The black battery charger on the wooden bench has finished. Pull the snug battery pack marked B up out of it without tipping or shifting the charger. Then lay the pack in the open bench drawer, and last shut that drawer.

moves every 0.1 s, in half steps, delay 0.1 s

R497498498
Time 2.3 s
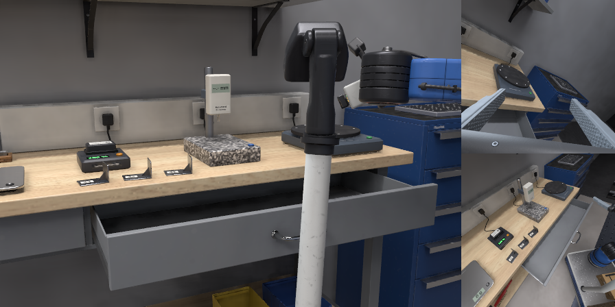C513 R583523519521515597589457487128

R477502508496498502500
R447508526492494504500
R413516544488490506500
R394520553486488510500
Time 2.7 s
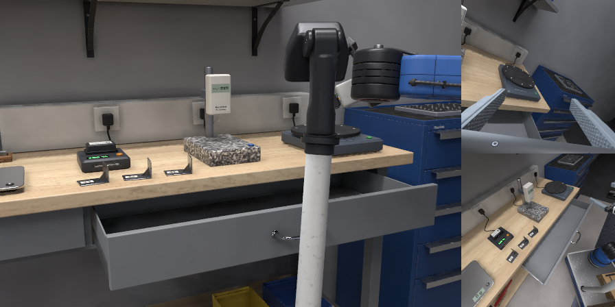C513 R577524523519518596590458490128

R382522556483488510500
R378520556482486512500
R373520555484486513500
R372520554485486511500
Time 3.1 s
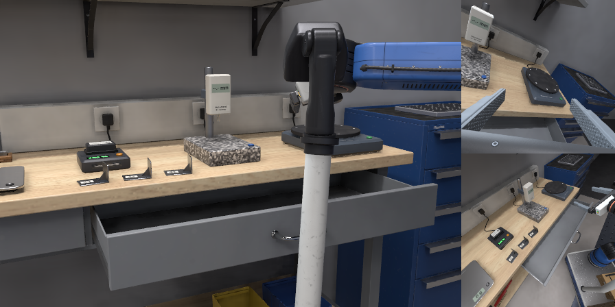C513 R554529534509531595593465503128

R370520553485486511500
R371518548485486511500
R370516546485486511500
R370516546486488510500
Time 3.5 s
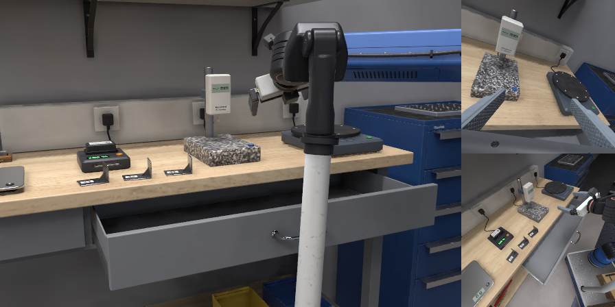C513 R528533545499542591595473514128

R370516543486488510500
R368516542489488509500
R368514539489488509500
R367514536489488509500
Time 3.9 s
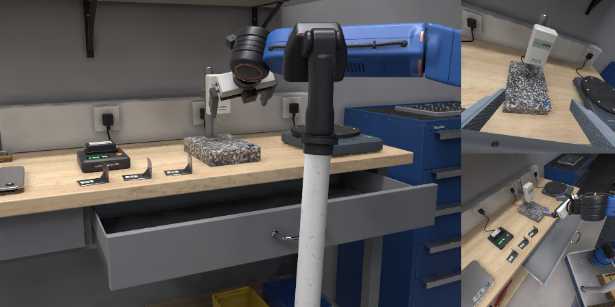C513 R502537554489550586595480524128

R367512533489490509500
R368512532490490508500
R367514529491490509500
R368514524491490509500
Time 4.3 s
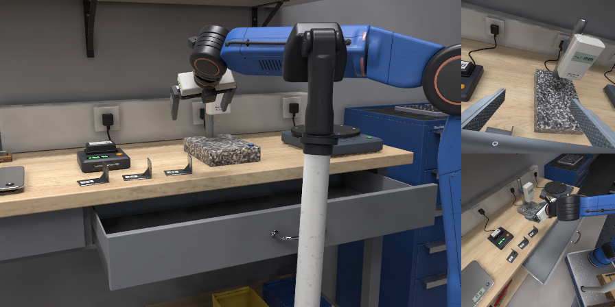C513 R475541561481557580594488531128

R367514522493492507500
R367514519493492507500
R368514515493492507500
R370514511494494505500
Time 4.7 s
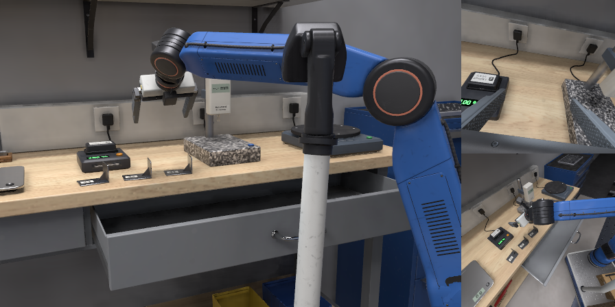C513 R448545566474561575593495536128

R372516508497494505500
R380516504497494505500
R395512500
R407512496499498504500
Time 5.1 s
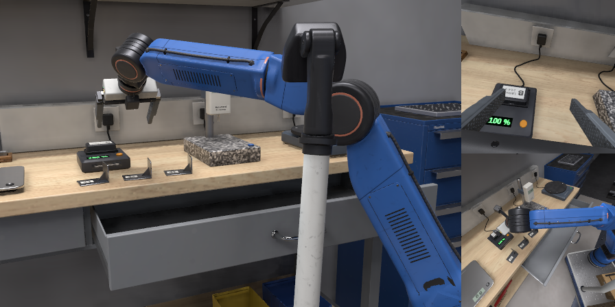C513 R422549568470563572592498540128

R421512494500498503500
R436508494
R457504495
hold
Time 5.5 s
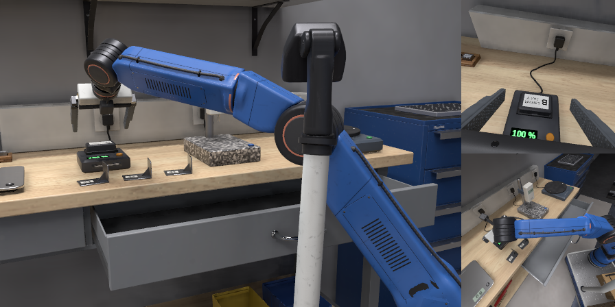C513 R407552567469563571592500540128

hold
hold
hold
hold
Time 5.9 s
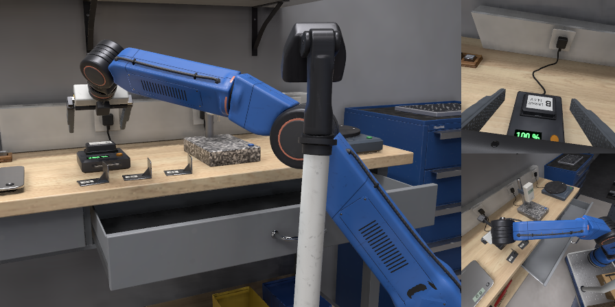C513 R406552567469563571591500540128

hold
R501492496
R501490496
hold
hold
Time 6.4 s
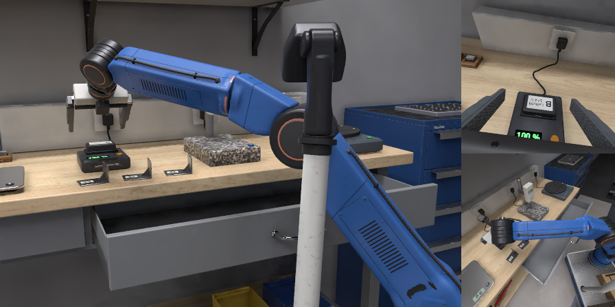C513 R406551567469563571591500541128

hold
R502514511
R501532523
R500542527500498500500
R499538522
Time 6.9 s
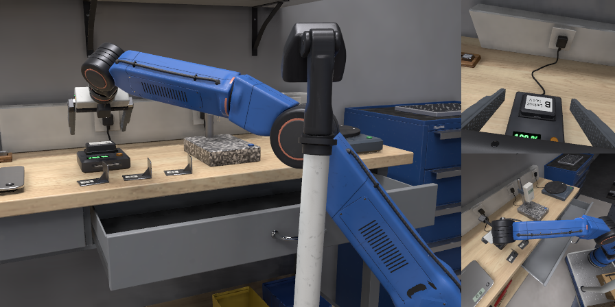C513 R406555569469563571591500540128

R502534518
R499530512500500500460
R500522507500500500460
R499516502500500500460
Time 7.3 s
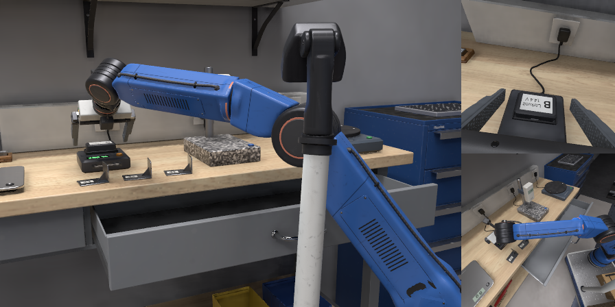C513 R405563574468563571591500541128

R500508500
R500500497500500500460
R501496498500500500460
R502494497500500500460
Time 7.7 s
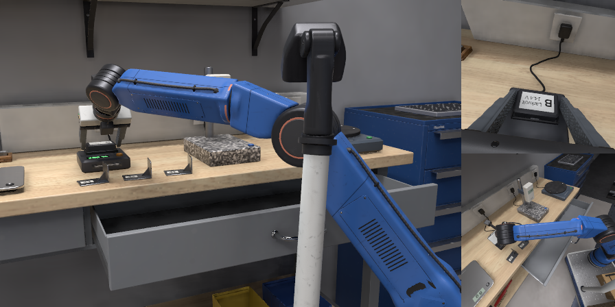C513 R405566574468563571591500541088

R502496497500500500460
hold
R501496498500500500460
R501496498500500500490
R501496498500500500490
R501496498500500500490
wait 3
R502492497
R502488497
R502484497
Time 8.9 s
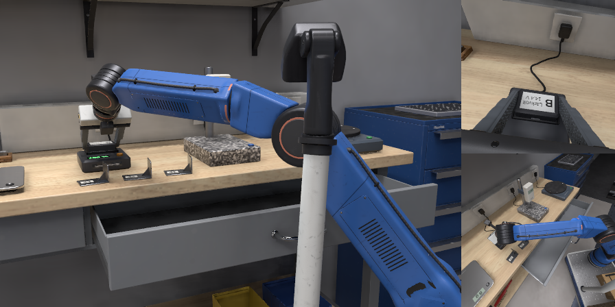C513 R405566574468563571591500541079

R502480497
R502474497
R502470497
R502464497
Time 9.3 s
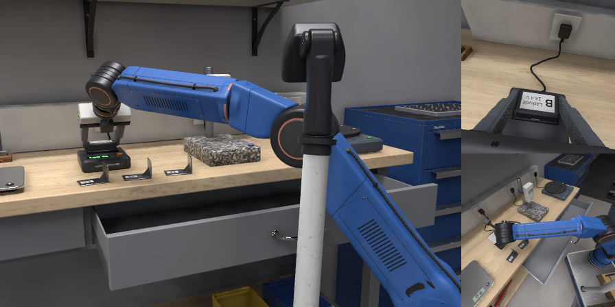C513 R405564574468564570591500541079

R502456494
R501450496
R500452497
R500468500
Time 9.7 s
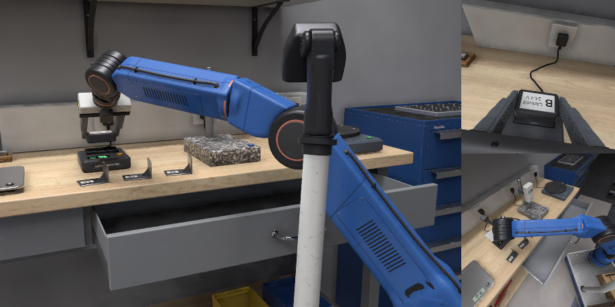C513 R405556574468563570591500541079

hold
hold
R501496496502500501500
hold
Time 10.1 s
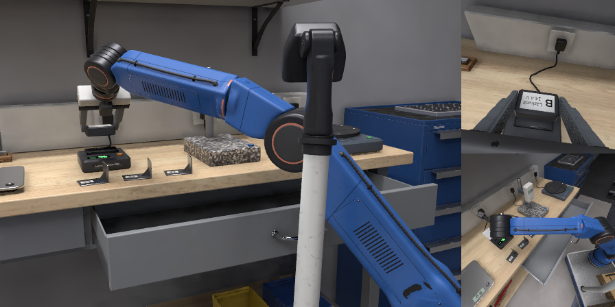C513 R405553574468563571591500541079

hold
R531494477
R560494457
R586488436
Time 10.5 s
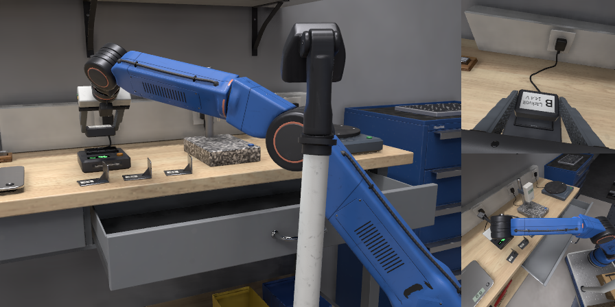C513 R407554573468563571591500541079

R592496432498500499500
R595496430497500498500
R597496431
R597496429
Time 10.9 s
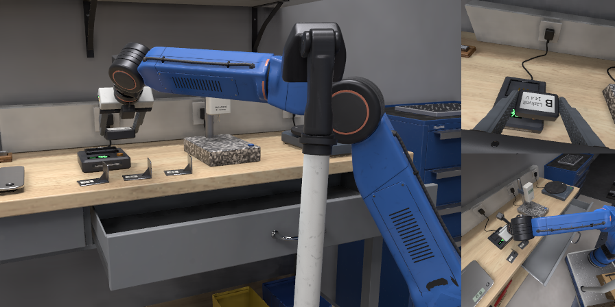C513 R425553560468563571591500542079

R597496429497502498500
R595496430
R595496430494500498500
R595496430
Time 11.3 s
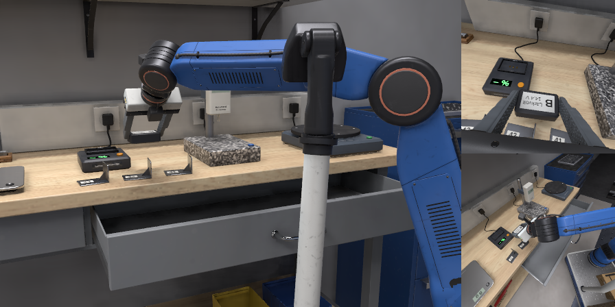C513 R444553547468564570591500541079

R595496430497500498500
R594504432497502498500
R596510433
R595522437
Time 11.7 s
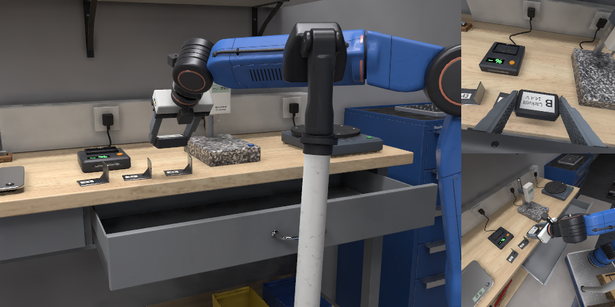C513 R463554533469565569591500541079

R592534442497500498500
R581558454
R569576468
R550594488
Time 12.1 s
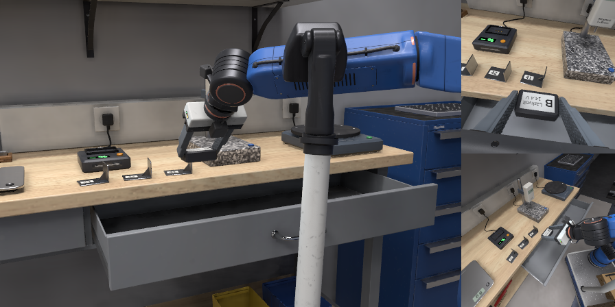C513 R482562522469566568591500541079

R534602504
R518608520
R507604532
R491594547
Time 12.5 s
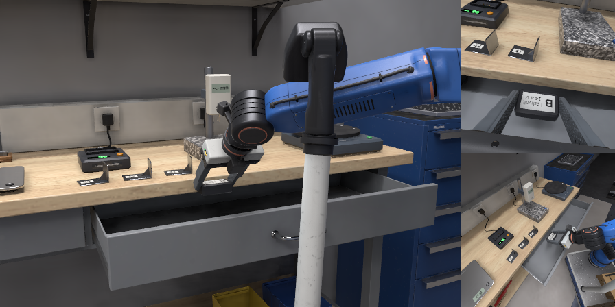C513 R489583523469567568591500541079

R481584558
R476570562
R476558559
R477544550
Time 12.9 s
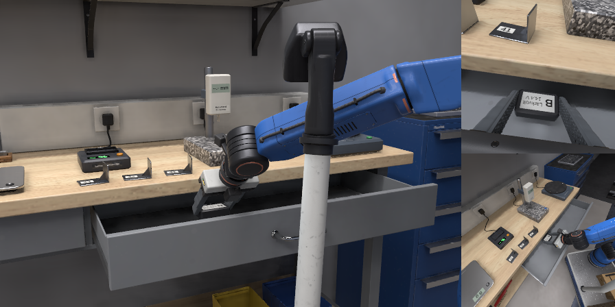C513 R486601534469567568591500541079

R480538539
R488530524
R495526511500502500540
R499514502500502500540
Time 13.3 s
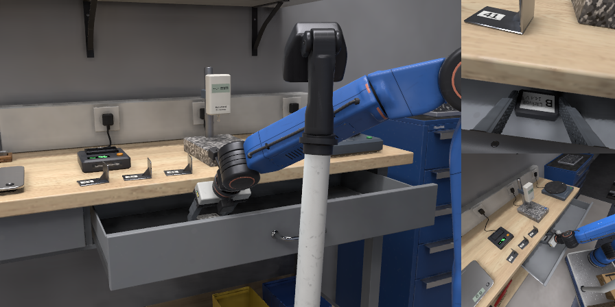C513 R482611543469567568591500541079

R498502499500500500540
R498500499500498500540
R500500500500500500540
R501498498500500500523
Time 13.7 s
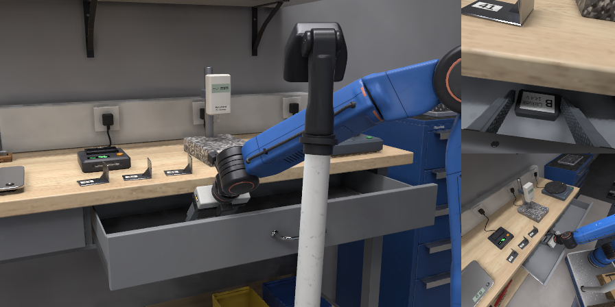C513 R482613543470567568591500541105

hold
hold
hold
hold
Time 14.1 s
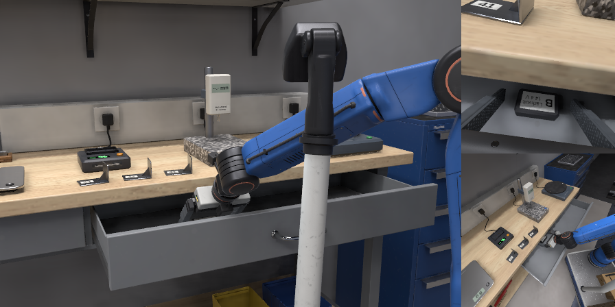C513 R482613543470567568591500541128

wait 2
R510474475
R519448452
R529428435
R531424429500500500460
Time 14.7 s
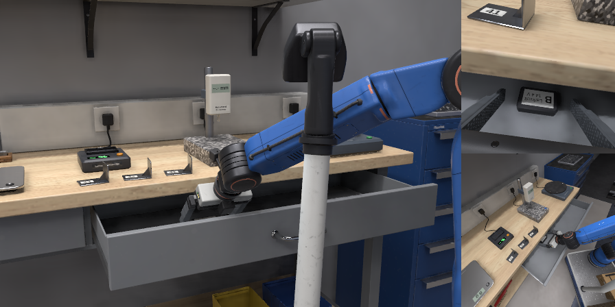C513 R484608539470567568591500541128

R533420425500496500460
R531420424500494500460
R530420423500492500460
R530422423500488500460
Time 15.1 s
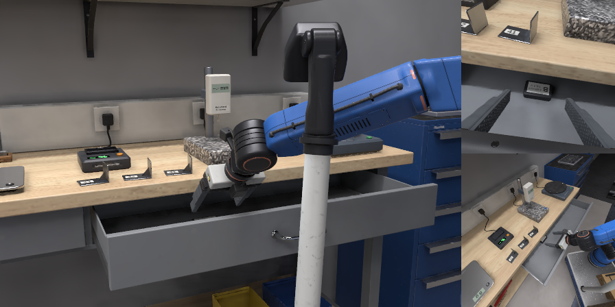C513 R491593524468566568590500543093

R536430420502486501460
R545440419502486501460
R556458417502486501460
R564474416502486501460
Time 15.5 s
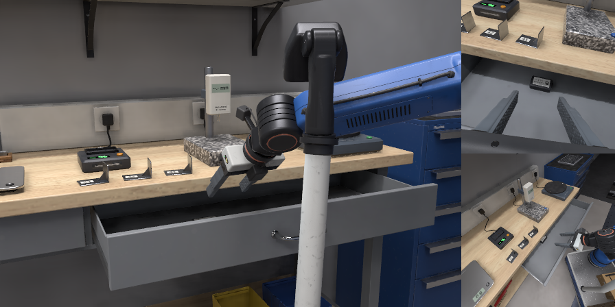C513 R498579508462565566586500550062

R571490416500488500460
R571504420500490500460
R559538437500494500460
R544570455500496500460
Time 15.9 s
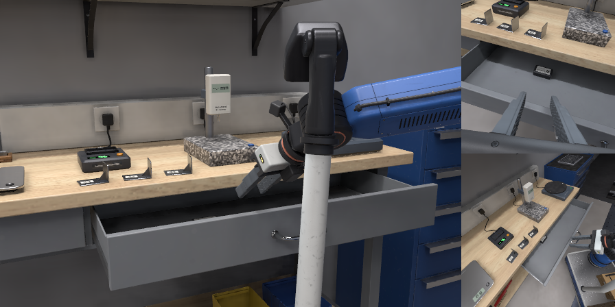C513 R513576492456564563582500557044

R521592481498498499487
R506594499
R496588509
R493576510
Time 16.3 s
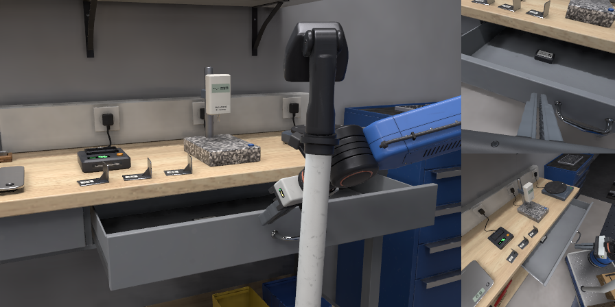C513 R518593487454564562581500559002

R494564508
R495550507
R498528503
hold
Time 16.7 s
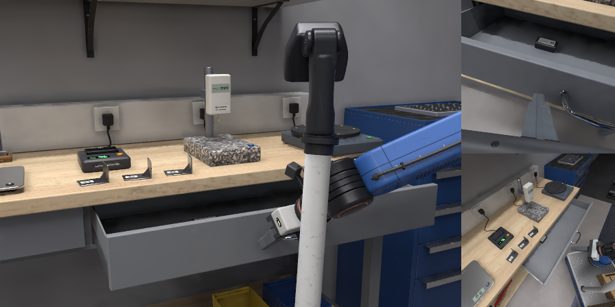C513 R518607489455564562581500559000

hold
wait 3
R496500499
hold
hold
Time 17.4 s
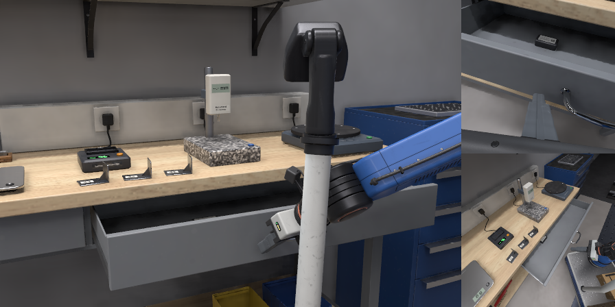C513 R517608489454564562581500559000

hold
R494498513
R487498525501500498500
R483498532
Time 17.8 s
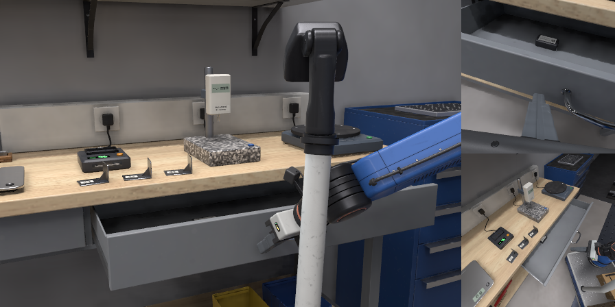C513 R517608490454564562581500559000

R481498533
R478498546
R471498563502500501500
R462498578503500502500
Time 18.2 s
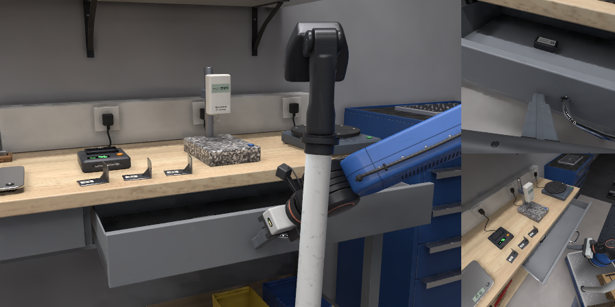C513 R513609497455564562581500559000

R458498588505502503500
R456498594505502503500
R455498595505500503500
R455498595506500502500
